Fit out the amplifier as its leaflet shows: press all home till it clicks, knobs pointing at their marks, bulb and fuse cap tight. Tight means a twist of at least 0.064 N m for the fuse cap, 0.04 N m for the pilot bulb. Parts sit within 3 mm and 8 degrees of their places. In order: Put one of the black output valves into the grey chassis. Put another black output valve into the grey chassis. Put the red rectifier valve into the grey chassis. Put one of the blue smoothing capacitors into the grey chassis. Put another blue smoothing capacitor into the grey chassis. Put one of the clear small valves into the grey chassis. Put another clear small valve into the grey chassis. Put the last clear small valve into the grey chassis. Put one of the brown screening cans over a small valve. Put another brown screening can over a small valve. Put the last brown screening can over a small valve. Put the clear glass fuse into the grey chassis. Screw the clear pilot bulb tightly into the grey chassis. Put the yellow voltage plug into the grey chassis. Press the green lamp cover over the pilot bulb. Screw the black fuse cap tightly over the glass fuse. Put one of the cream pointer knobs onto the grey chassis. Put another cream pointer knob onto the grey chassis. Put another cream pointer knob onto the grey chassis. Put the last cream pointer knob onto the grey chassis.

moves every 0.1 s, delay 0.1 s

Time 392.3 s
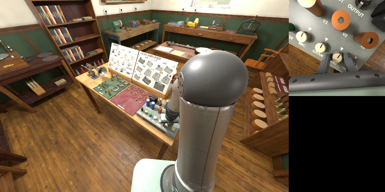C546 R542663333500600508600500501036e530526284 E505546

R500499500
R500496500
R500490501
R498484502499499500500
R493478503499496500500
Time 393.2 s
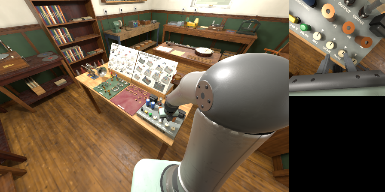C546 R537648336499600507599500510036e534522272 E505546

R470478517499489500500
R467484520499490500500
R464488522499491500500e479505512
R463490523499491499500
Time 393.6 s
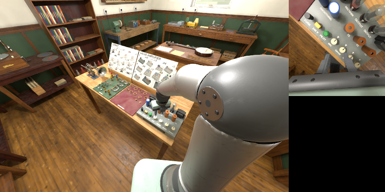C546 R524638344500600505597499526036e532522271 E505546

R463491523499491499500
R464492524499491500500
R464492525499491500500
R464492524499491500500
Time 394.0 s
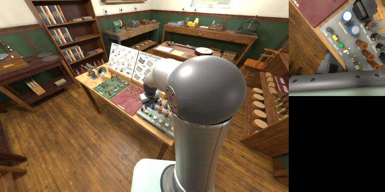C546 R507634354500600503592499539036e522525277 E505546

R464492522499491500500
R464492522500491500500
R464493523500491500500
R466493522499492500500
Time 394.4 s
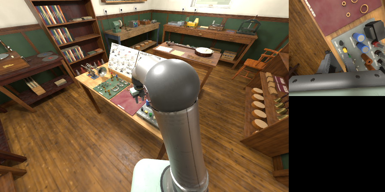C546 R491630364501600502585499552036e513530285 E505546

R470493519499493500500
R477495515500494500500
R485497511500496500500
R492499506
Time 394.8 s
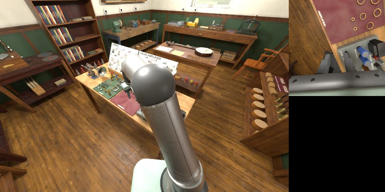C546 R478627372501600500579499561036e506536292 E505546

R496500502
hold
hold
hold
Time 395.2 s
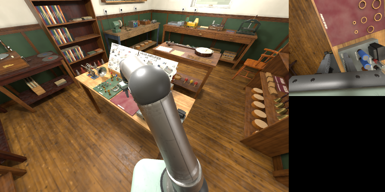C546 R476627374501600500578499562036e505537294 E505546

R496501499
R490504498
R482507497500499500500
R475508496e486507500
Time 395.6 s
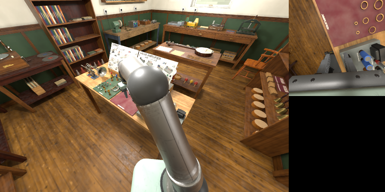C546 R473628373501600500578499562036e504538294 E505546

R468511494e482509499
R463514491e481511500
R461514491e481512500
R461513491e481513500
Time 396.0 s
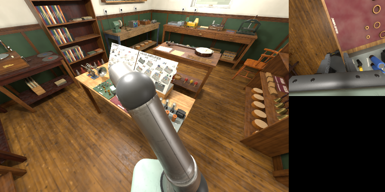C546 R458633370501600500578499563036e497542294 E505546

R461513490e481513500
R462514490e481514499
R463514491
R462515492
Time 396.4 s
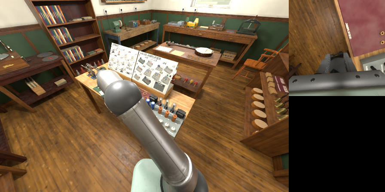C546 R441640366501600500578499563036e488548294 E505546

R461514492
R461514491
R466512492
R472509493
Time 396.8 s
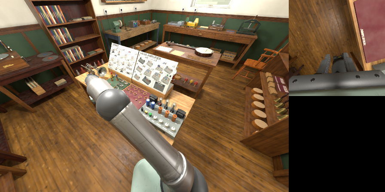C546 R424646362501600500578499563036e479557295 E505546

R481506496
R488504498
R494502499
hold
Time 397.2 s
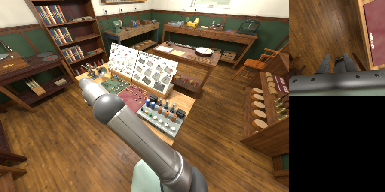C546 R416648360501600500578499563036e475563296 E505546

hold
hold
hold
hold
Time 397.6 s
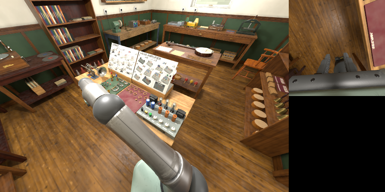C546 R416648360501600500578499563036e474563296 E505546

hold
hold
hold
hold
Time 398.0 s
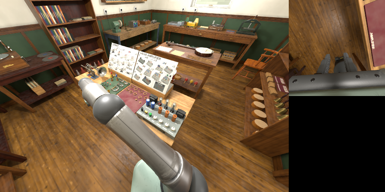C546 R416648360501600500578499563036e474563296 E505546

done
